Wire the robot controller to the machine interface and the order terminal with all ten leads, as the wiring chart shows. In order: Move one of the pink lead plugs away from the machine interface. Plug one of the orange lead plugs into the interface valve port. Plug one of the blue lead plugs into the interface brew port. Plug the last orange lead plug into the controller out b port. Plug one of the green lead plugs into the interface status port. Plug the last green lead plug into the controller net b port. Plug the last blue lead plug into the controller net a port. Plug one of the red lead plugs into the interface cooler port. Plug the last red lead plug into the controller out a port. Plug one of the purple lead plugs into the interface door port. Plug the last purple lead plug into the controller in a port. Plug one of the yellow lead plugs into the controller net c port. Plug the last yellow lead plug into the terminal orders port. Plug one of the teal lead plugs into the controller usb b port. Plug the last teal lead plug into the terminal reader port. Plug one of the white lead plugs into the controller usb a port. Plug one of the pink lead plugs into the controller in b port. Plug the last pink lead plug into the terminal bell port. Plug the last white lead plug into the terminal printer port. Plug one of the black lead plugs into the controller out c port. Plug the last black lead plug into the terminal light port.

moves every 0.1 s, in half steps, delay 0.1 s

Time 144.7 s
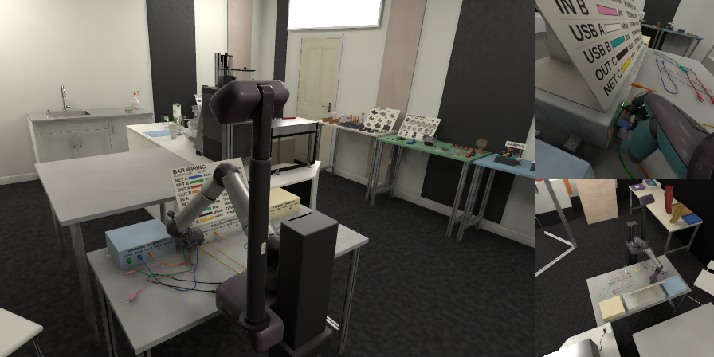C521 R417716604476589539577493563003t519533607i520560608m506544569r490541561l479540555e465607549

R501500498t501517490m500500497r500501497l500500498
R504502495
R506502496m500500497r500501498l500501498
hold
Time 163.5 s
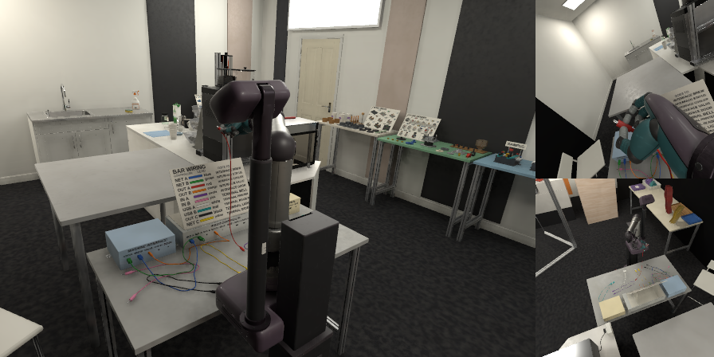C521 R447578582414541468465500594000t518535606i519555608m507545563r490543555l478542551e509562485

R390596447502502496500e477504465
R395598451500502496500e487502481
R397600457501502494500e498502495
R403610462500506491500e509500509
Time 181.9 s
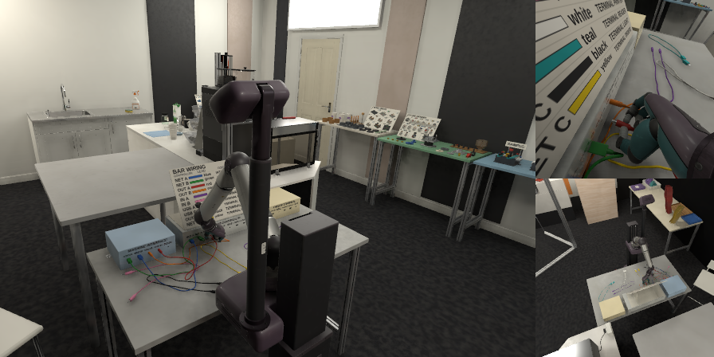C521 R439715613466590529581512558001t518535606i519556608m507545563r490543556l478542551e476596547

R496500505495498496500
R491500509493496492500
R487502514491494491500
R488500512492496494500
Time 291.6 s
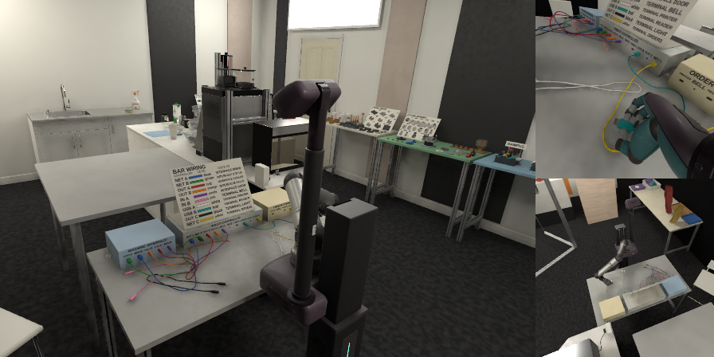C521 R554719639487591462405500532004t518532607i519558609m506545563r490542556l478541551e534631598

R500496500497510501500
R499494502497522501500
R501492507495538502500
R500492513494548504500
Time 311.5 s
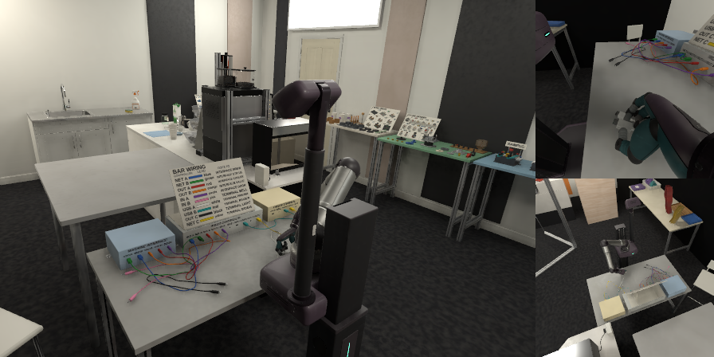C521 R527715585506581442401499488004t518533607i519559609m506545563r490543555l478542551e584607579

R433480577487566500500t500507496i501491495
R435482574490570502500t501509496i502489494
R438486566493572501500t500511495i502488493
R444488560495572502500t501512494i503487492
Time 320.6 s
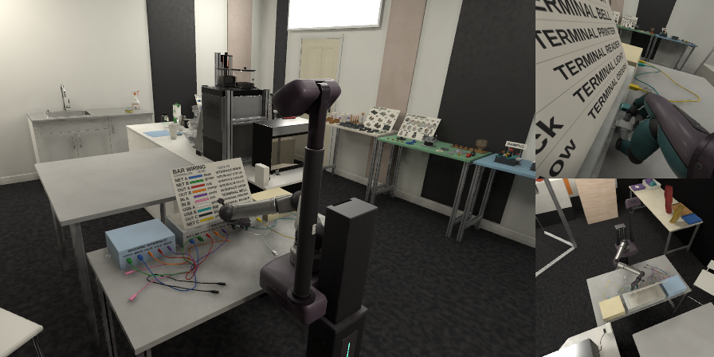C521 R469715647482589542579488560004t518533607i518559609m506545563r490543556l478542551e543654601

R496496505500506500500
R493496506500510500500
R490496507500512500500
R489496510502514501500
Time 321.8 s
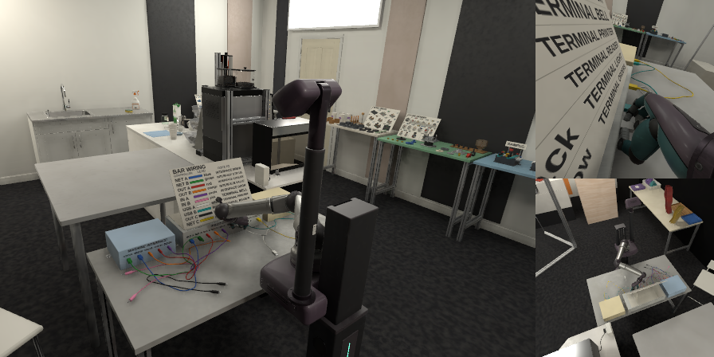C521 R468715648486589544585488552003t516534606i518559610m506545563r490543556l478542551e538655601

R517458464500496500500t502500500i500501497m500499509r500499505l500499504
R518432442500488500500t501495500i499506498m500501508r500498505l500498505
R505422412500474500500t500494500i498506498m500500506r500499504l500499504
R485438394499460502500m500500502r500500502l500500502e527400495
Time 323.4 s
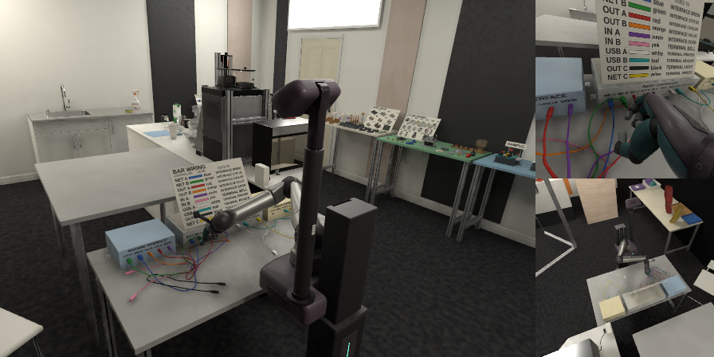C521 R428700577454589501489493599011t518529606i517565608m506544574r490540566l479539560e528637599

R406510393496442500500e438512487
R406514395497440501500e438520487
R405518396497440501500e435522483
R406520399496440500500e436524481
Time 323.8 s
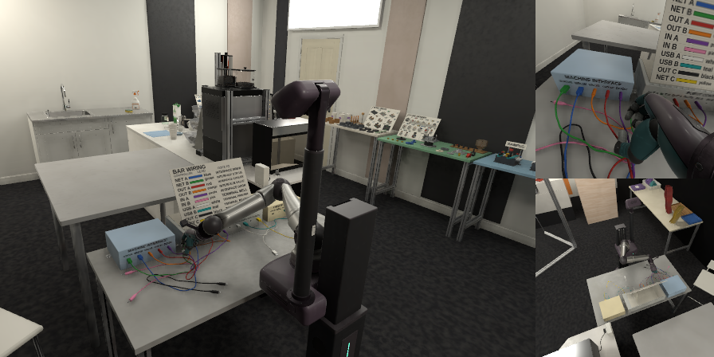C521 R411703557458589482453495588011t518529606i517565608m506544574r490540566l479539560e516639596

R405520396496438500500e430518474
R406522395496438500500e425516467
R406526399496436500500e426520466
R411530406496436498500e425520461
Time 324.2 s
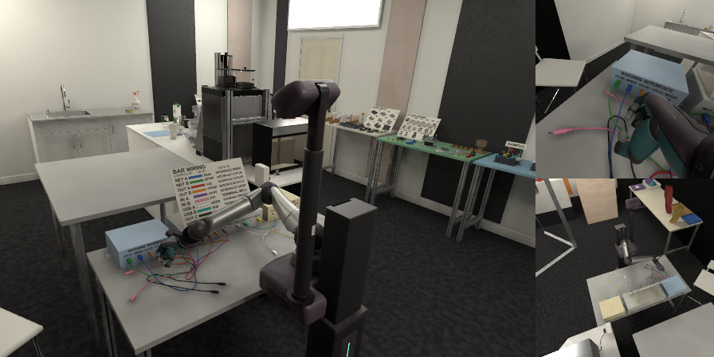C521 R394707537469589466423498564011t518529606i517565608m506544574r490540566l479539560e503642590

R424534416498440499500
R441538428497446501500
R458536448497458501500
R473530468497472501500
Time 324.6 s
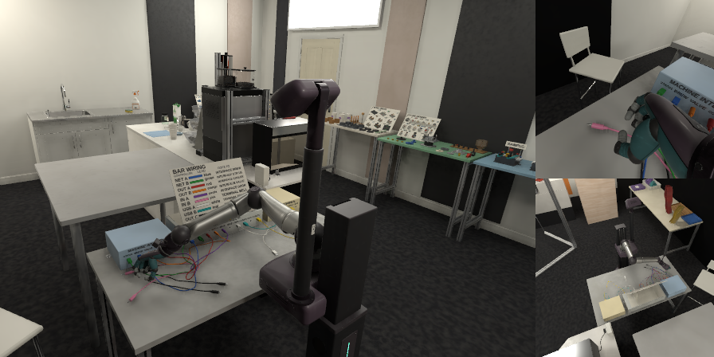C521 R383714523484588456406500534011t518529606i517565608m506544574r490540566l479539560e492645583

R485520484499484502500
hold
hold
hold
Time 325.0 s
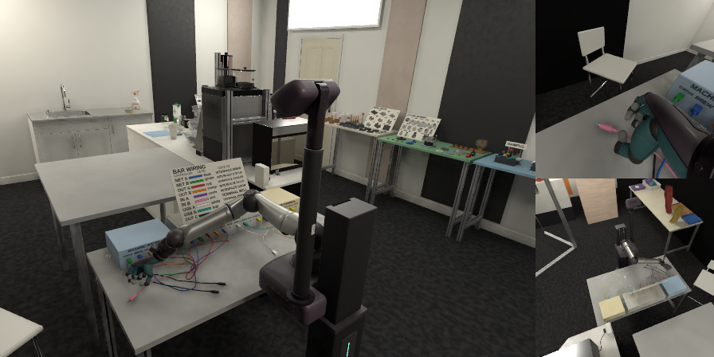C521 R381716521486588455404499528011t518529606i517565608m506544574r490540566l479539560e489647581

hold
hold
hold
R505498503
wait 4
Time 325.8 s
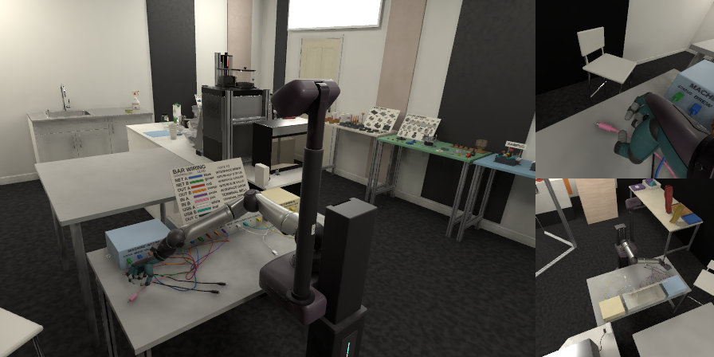C521 R381716521486588455404499528011t518529606i517565608m506544574r490540566l479539560e490647582

R503498499e495484496
Re484446482
R503498499e477416469
R503498499501500498500e470404455
Re471406449
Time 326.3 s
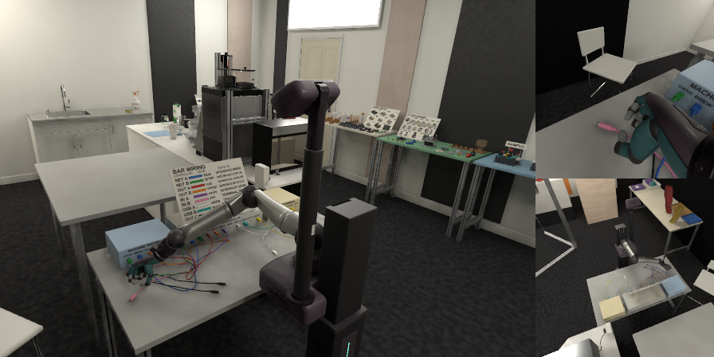C521 R381717521486588455404499528011t518529606i517565608m506544574r490540566l479539560e487635577

Re470414442
Re470420436
Re474432437
Re479448446
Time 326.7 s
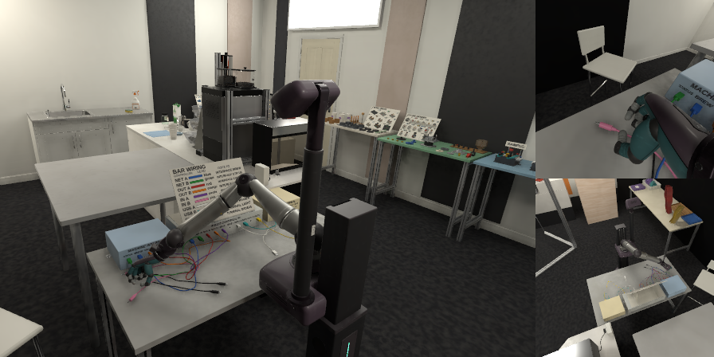C521 R381717521487588455404500527011t518529606i517565608m506544574r490540566l479539560e482620566

Re484464458
R504498500
Re493484477
hold
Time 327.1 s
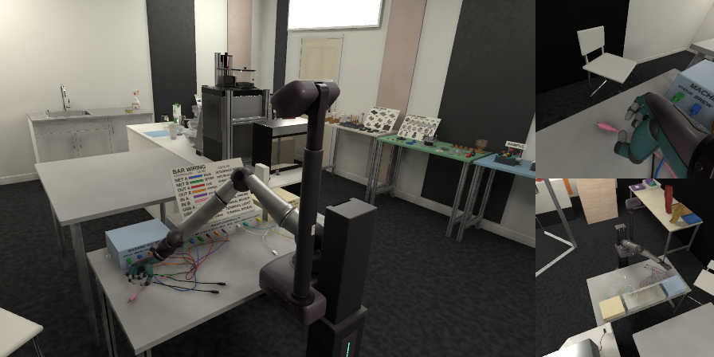C521 R381717521487588455404500528011t518529606i517565608m506544574r490540566l479539560e480614560

hold
R503498499
hold
hold
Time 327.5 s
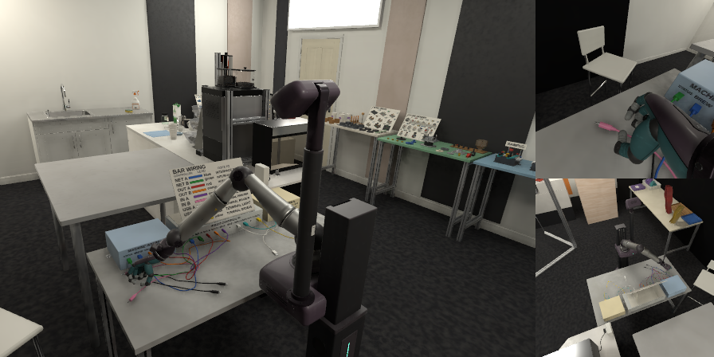C521 R382716521487588455404500528011t518529606i517565608m506544574r490540566l479539560e479614559

R498500486t500497500i500503500
R494502471
R489510453499498502500
R485518447499496502500t499499500
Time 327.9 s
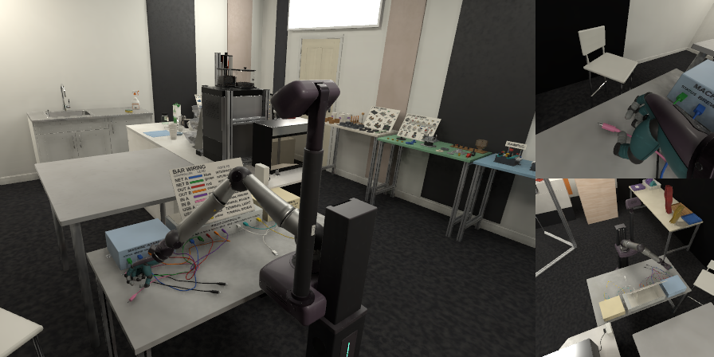C521 R380717517487588455404500527015t518526606i517568608m506544574r490540566l479539560e477613554

R487530457
R492540474
R499538488
R503528495
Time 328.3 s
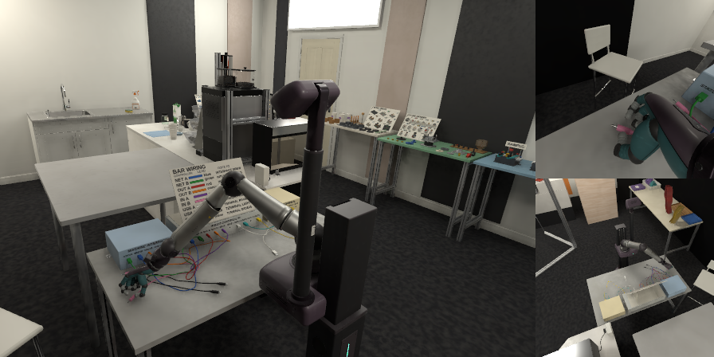C521 R378724511488588454403500526015t517526606i517568608m506544574r490540566l479539560e472616548

R503514497
hold
hold
hold
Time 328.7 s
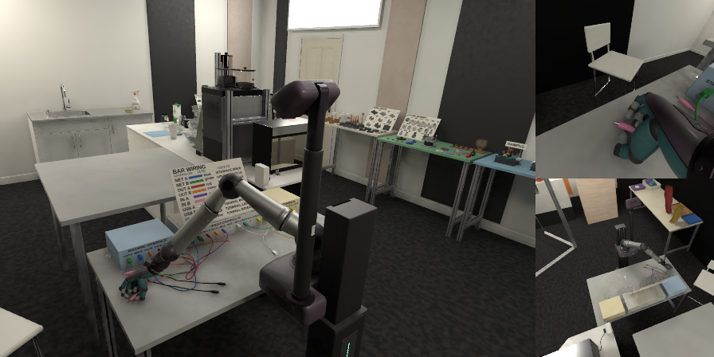C521 R378726511487588454403500526015t517526606i517568608m506544574r490540566l479539560e471617546

Rt500504500i500495500
hold
Ri500495500
Rt500503500i500495500
Ri500495500
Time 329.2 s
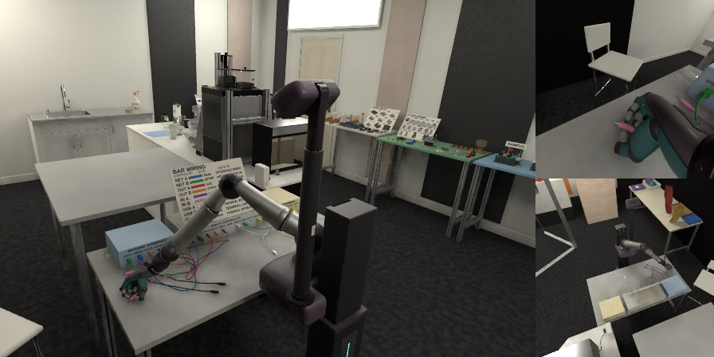C521 R378726511487588455403499526009t517529606i518563608m506544574r490540566l479539560e471617546

Rt500502500i500495500
Rt500503500i501495500
Rt500503500i501495500
Rt500504500i501495500
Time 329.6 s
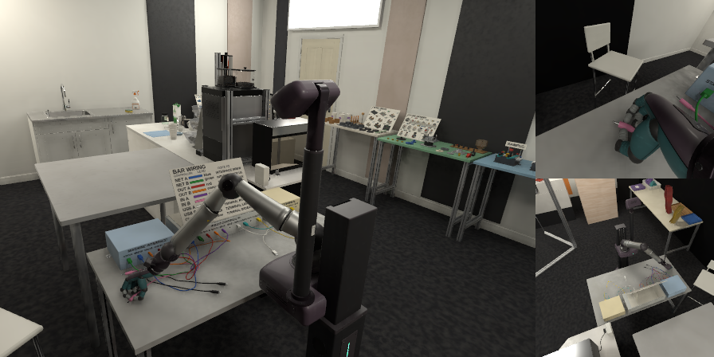C521 R378726511487588455403499526003t518532606i519557608m507544574r490540566l479539560e471617546

Rt500502499i500498498
Rt501508496i501493495m500500498r500501498l500500498
R503496499t502514492i503487491m500500497r500500497l501500497
R502492501t501510495i502490494m500500497
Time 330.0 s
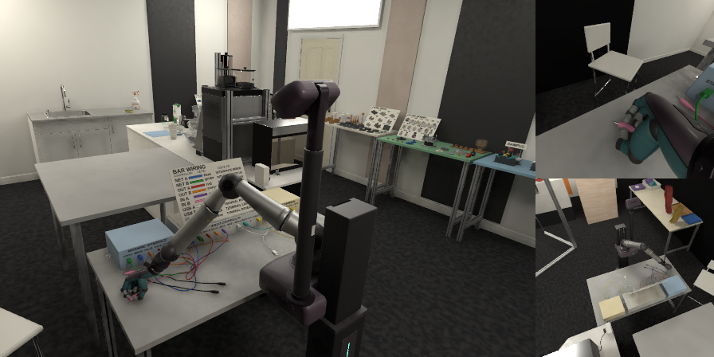C521 R378726511487588455403500526001t518534605i519556607m507544573r490540565l478539559e471617546

R502482501t501510495i502489494m500500497r500500497l501501497
R502474501t500506498i501493497m500500497r500500497
R504470502m500500497l500500498
R504470500i499492496m500500497r500500497l500500498
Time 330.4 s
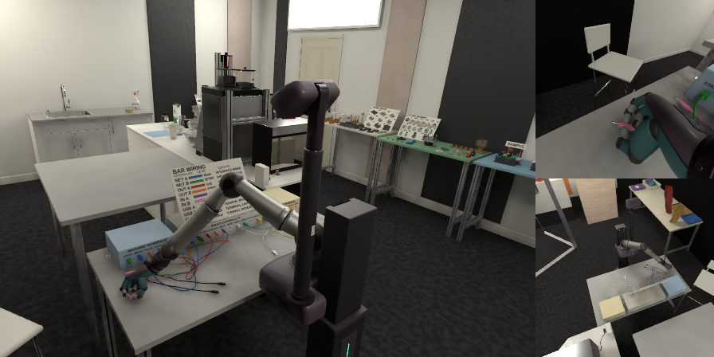C521 R378723511487588455403499526000t517535606i520556608m507544569r490540561l479540555e472615548

R503474499t501506497m500500497l500500498
R503480499
Rm500500497r500501498l500501498
R504494500
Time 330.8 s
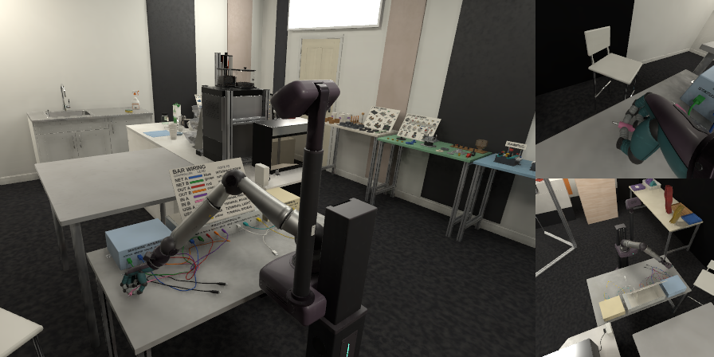C521 R378719511487588455403499526000t517535606i519556608m507544566r490540559l479540553e474613549

hold
Rm500501499r499501499l500501499
R503498499
R503496499
R504488500495500502500r500501499
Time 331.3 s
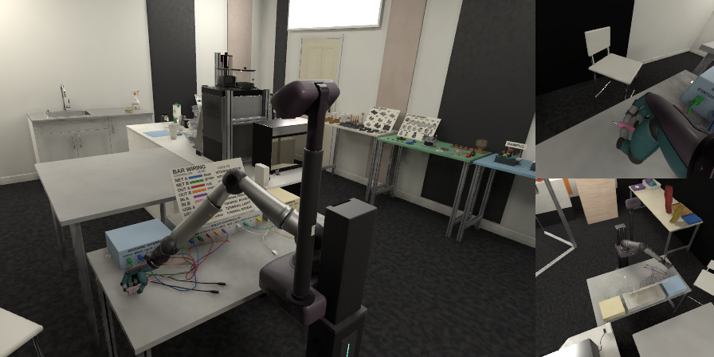C521 R378719511487588455403499526001t517535606i519556608m507545563r490542557l478542551e474613549

R506476501488502503500
R509460504475504506500
R508442506465504510500
R512424508457506513500t502507496r500501500
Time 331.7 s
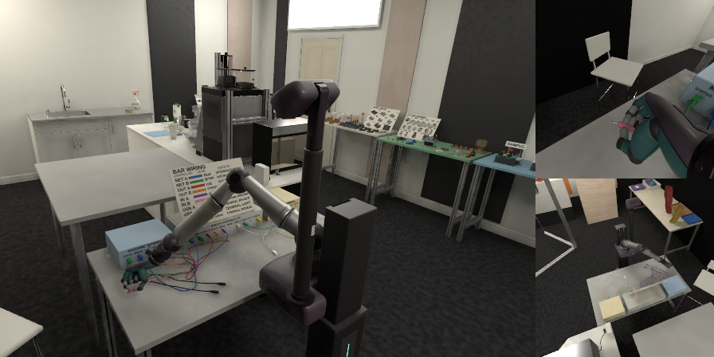C521 R379713511484581444404500528001t517535606i519555608m507545563r490542556l478542551e479617561

R514412509450508517500t502509495i502490494
R514402509450510519500t501511494i502489493
R512398512447512519500t502512493i503488492
R511390514447512519500t501514492i502486491
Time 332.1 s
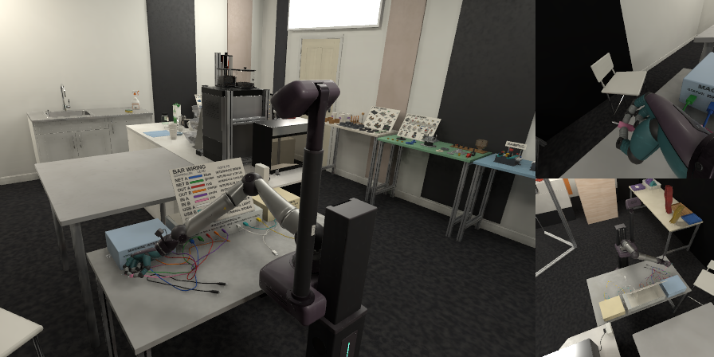C521 R381695512473559424406500533001t518535606i522556608m507545563r490543556l478542551e492629580

R512386512446512521500t502516491i500484489
R515378511448514522500i503485490
R518374508450514523500e546524530
R522366504452516522500t502513492i502486491m500500499e538488518
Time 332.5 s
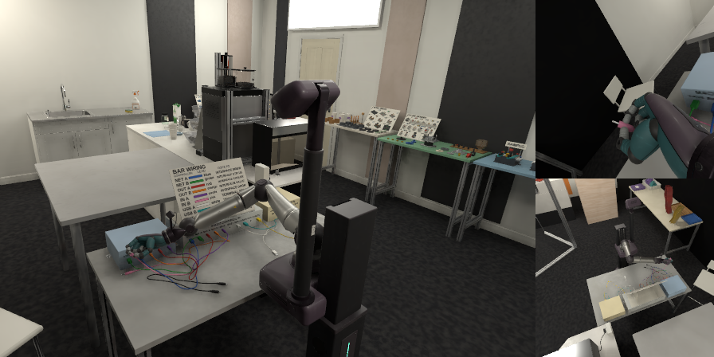C521 R382673514460528413409500542000t517535606i519555608m507545563r490543556l478542551e503637589

R526362501456516524500t502514492
R524356500461516522500
R519354502467514520500t502511494i502488493r500500499e521432492
R514350502473512516500t502510495i501489493e519426487
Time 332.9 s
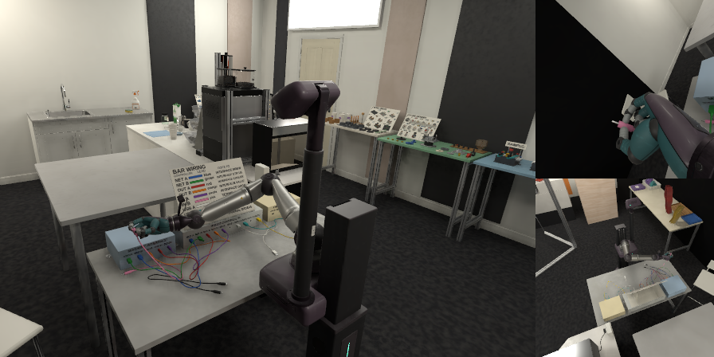C521 R385646515450500414414500550000t518535606i519555608m507545562r490543556l478542551e508627589

R510350502475512515500t501506497i501493496l500500499e520422481
R509352504481512513500e521416474
R509354504483512512500
R509348504486510511500e529388447
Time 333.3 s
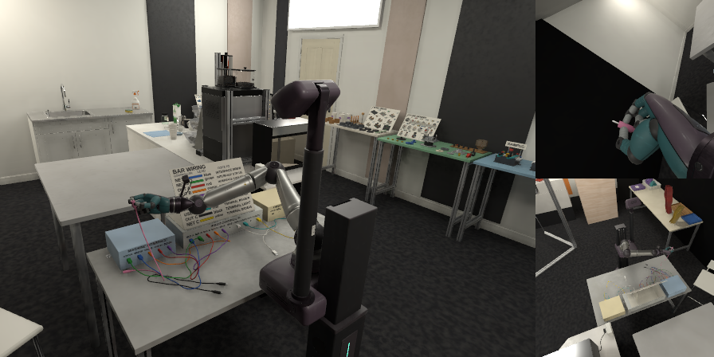C521 R386619516444485419418500557001t518535606i519555608m507545562r490543555l478542550e512611585

R509346504486510511500e534374427
R511346501487510509500e538366408
R512350499487510509500e543376398
R512348499490510508500e545386389
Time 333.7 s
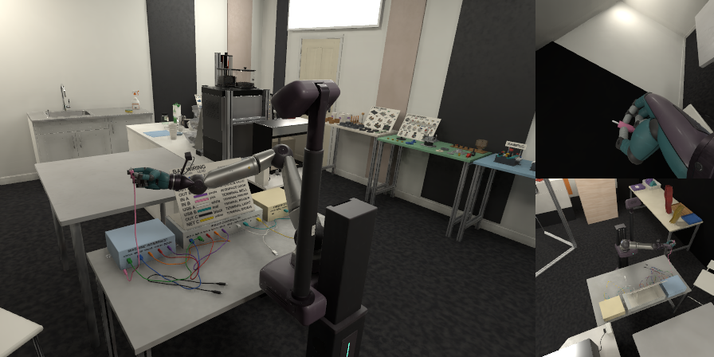C521 R387592517440475424421500562001t518535606i519555608m507545562r490543555l478542550e519588570

R511344501491510509500e545398380
R511340501492510507500e543410374
R511340501492510507500e536428380
R509344500493510506500e526446395
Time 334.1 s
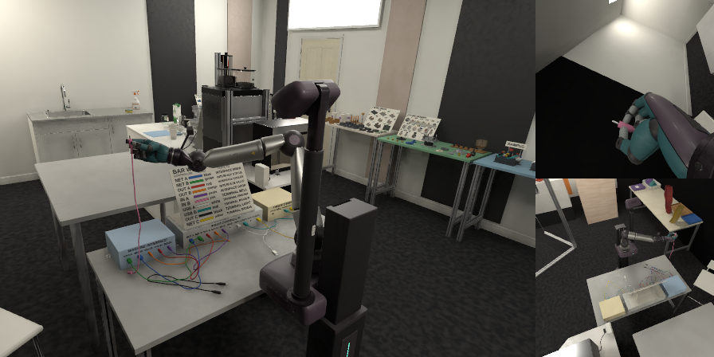C521 R388564517437469429425500566001t518535606i519555608m507545562r490543555l478542550e527572549

R509352500493508506500e516462413
R510364502493508506500e511476433
R512378503496508505500l501500501e505486452
R511404501497506503500e500492467
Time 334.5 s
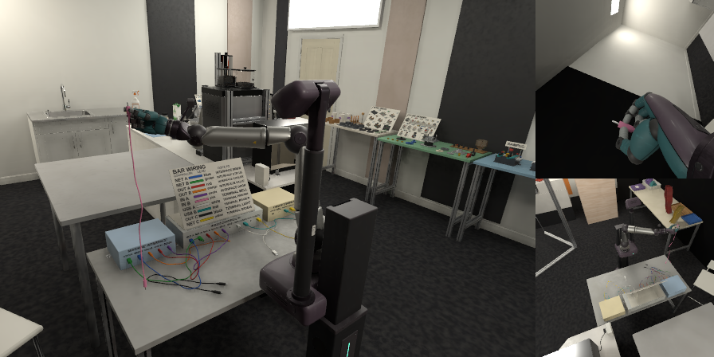C521 R389539517435464433428500570001t518535606i519555608m507545562r490543555l478542550e530567537

R507430499497504503500
R505462498
R504482500499502502500
hold
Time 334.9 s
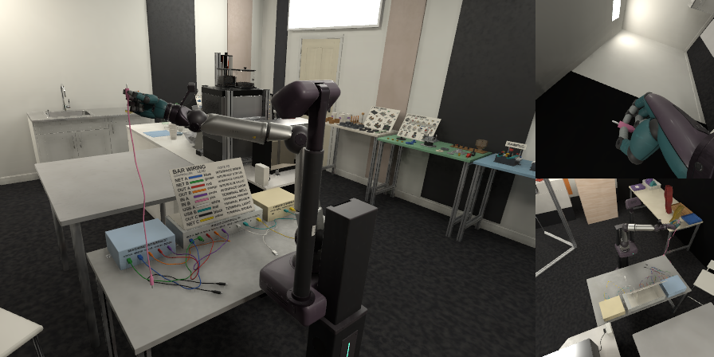C521 R389530517434462435429501571001t518535606i519555608m507545562r490543555l478542551e529566534

R504498500
hold
hold
hold
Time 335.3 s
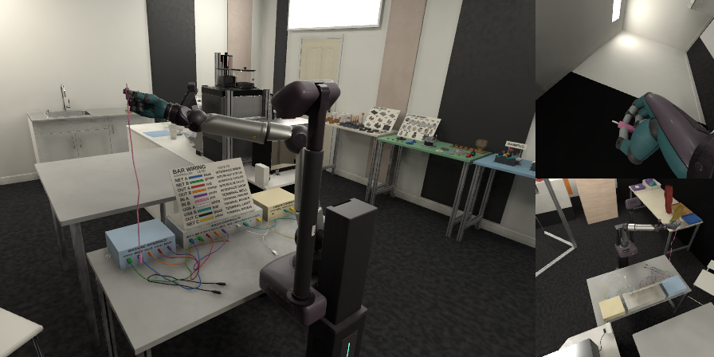C521 R389530517434462435430500571001t518535606i519555608m507545562r490543555l478542551e529566534

hold
hold
hold
hold
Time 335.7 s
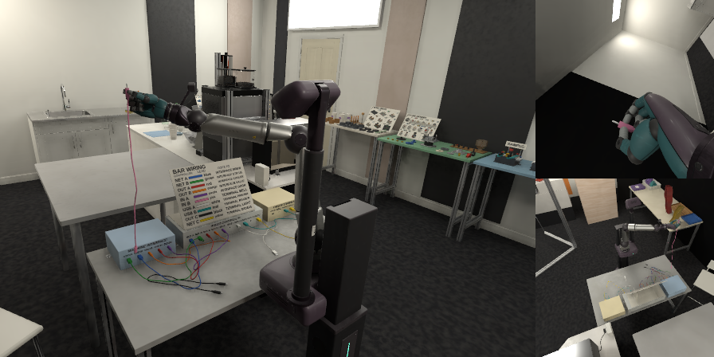C521 R389530517434462435430500571001t518535606i519555608m507545562r490543555l478542551e529566533

hold
hold
hold
hold
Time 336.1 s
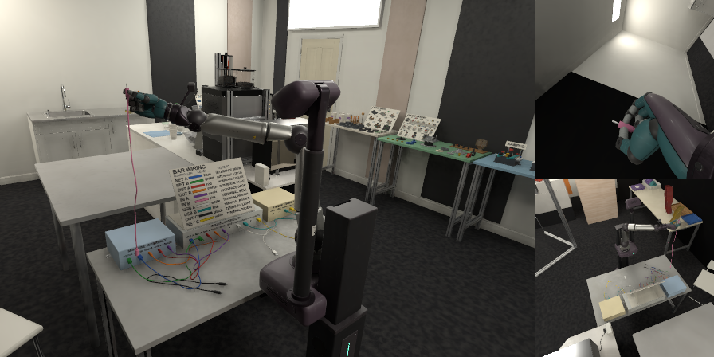C521 R389530517434462435430500571001t518535606i519555608m507545562r490543555l478542551e529566533

hold
hold
hold
hold
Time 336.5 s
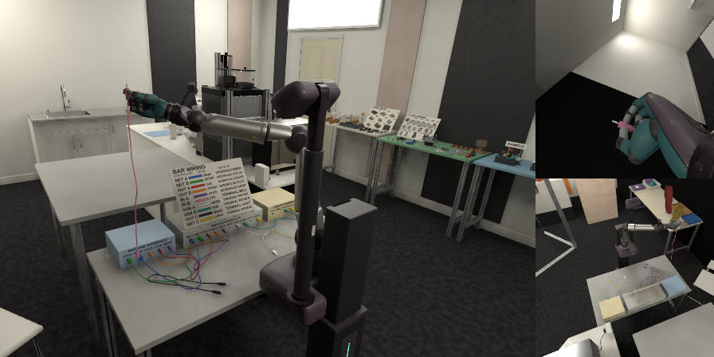C521 R389530517434462435430500571001t518535606i519555608m507545562r490543555l478542551e529566533

hold
hold
hold
hold
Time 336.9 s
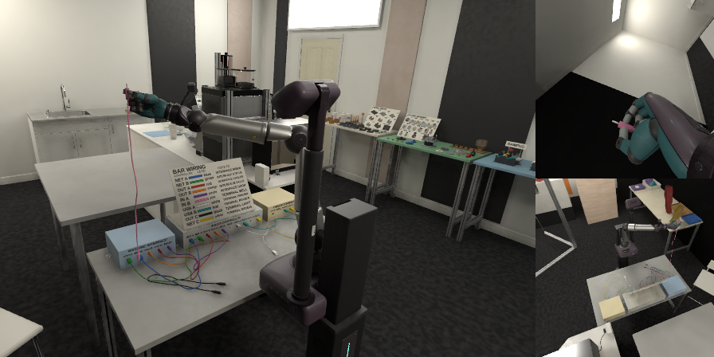C521 R389530517434462435430500571001t518535606i519555608m507545562r490543555l478542551e529566534

hold
hold
hold
hold
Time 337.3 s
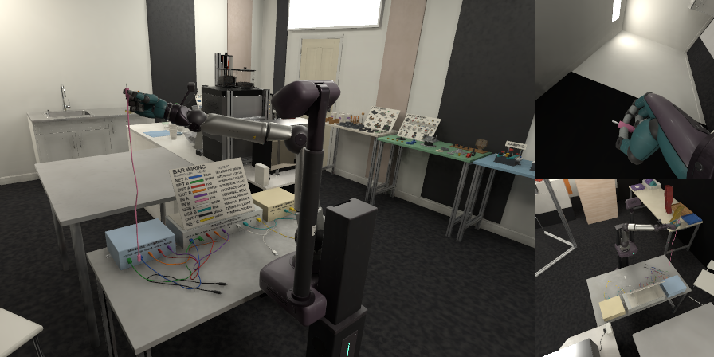C521 R389530517434462435430500571001t518535606i519555608m507545562r490543555l478542551e529566534

hold
hold
hold
hold
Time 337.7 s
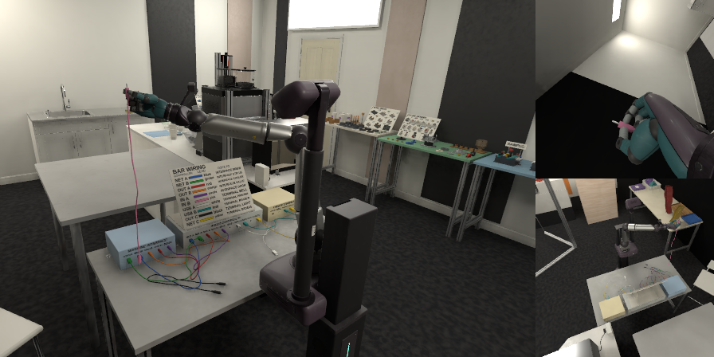C521 R389530517434462435430500571001t518535606i519555608m507545562r490543555l478542551e529566533

hold
hold
hold
hold
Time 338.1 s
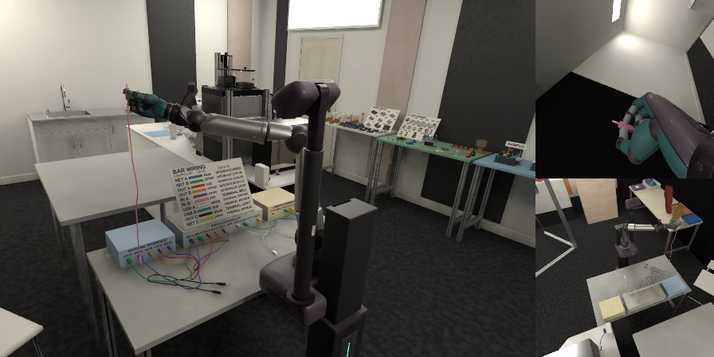C521 R389530517434462435430500571001t518535606i519555608m507545562r490543555l478542551e529566533

hold
hold
hold
hold
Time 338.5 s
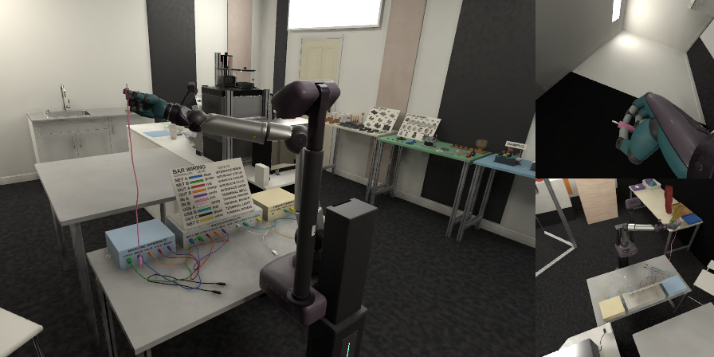C521 R389530517434462435430500571001t518535606i519555608m507545562r490543555l478542551e529566533

hold
hold
hold
hold
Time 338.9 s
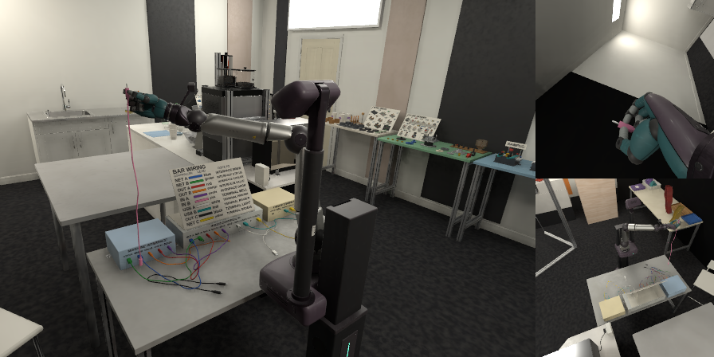C521 R389530517434462435430500571001t518535606i519555608m507545562r490543555l478542551e529566533

hold
hold
hold
hold
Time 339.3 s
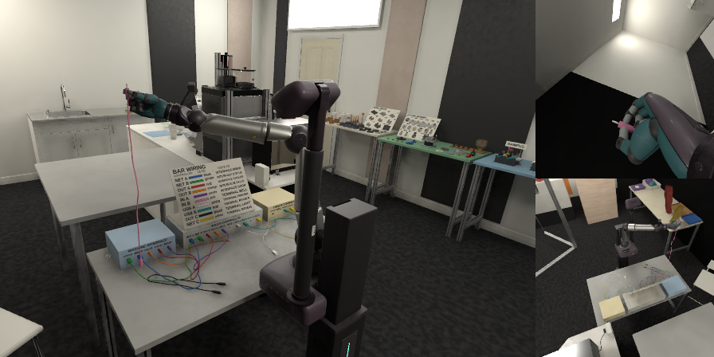C521 R389530517434462435430500571001t518535606i519555608m507545562r490543555l478542551e529566533

hold
hold
hold
hold
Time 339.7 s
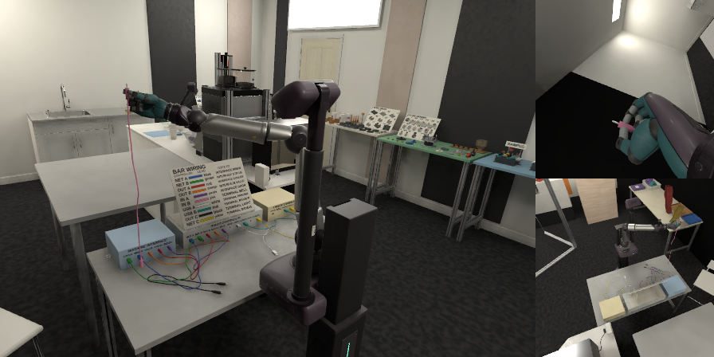C521 R389530517434462435430500571001t518535606i519555608m507545562r490543555l478542551e529566533

hold
hold
hold
hold
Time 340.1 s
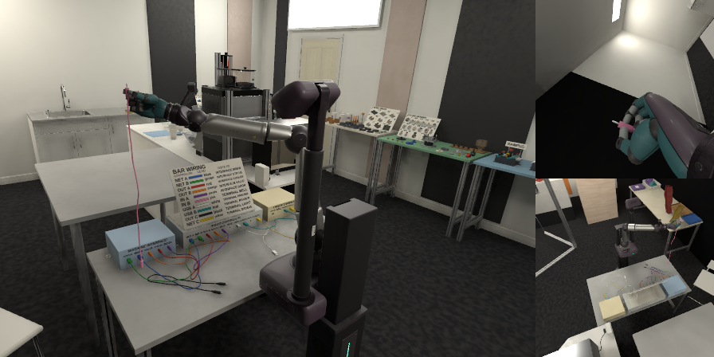C521 R389530517434462435430500571001t518535606i519555608m507545562r490543555l478542551e529566533

hold
hold
hold
hold
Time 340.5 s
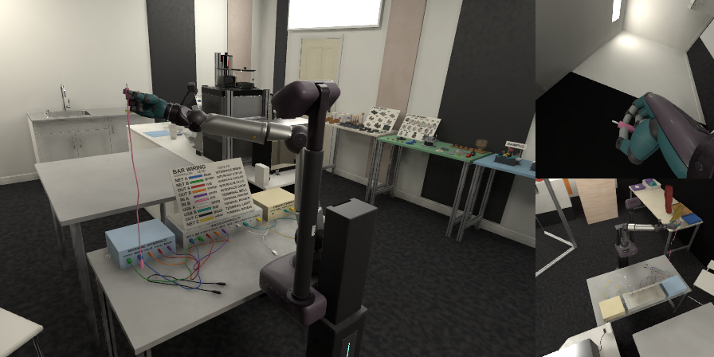C521 R389530517434462435430500571001t518535606i519555608m507545562r490543555l478542551e529566533

hold
hold
hold
hold
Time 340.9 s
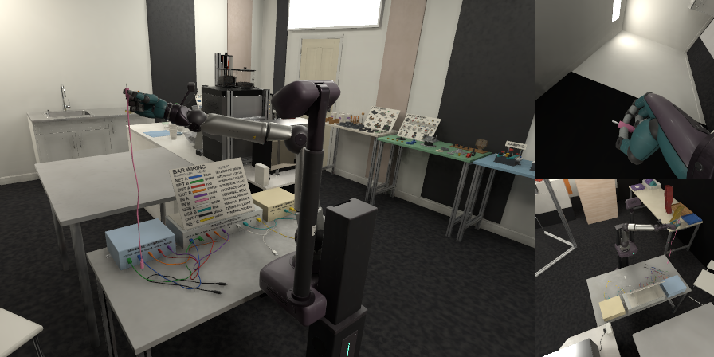C521 R389530517434462435430500571001t518535606i519555608m507545562r490543555l478542551e529566533

hold
hold
Rt500506497i502492495
hold
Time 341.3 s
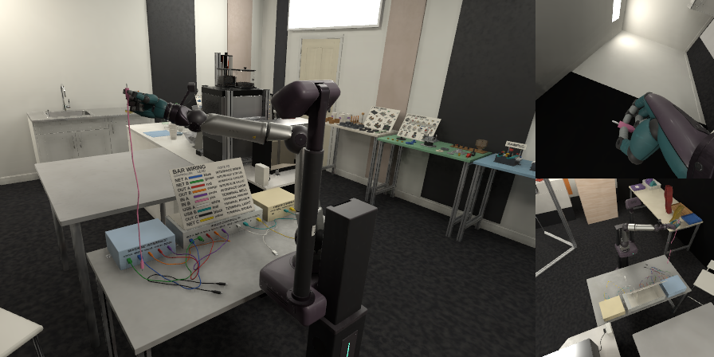C521 R389530517434462435430500571001t518535606i519555608m507545562r490543555l478542551e529566533

hold
hold
hold
hold
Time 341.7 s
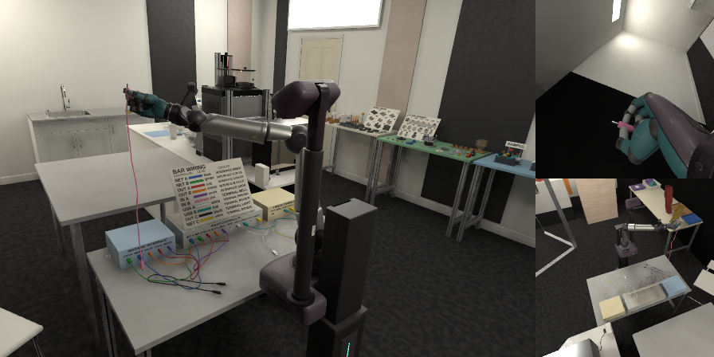C521 R389530517434462435430500571001t518534606i520555608m507545562r490543555l478542551e529566533

B498494500
B493481500
B487466500
B482455500
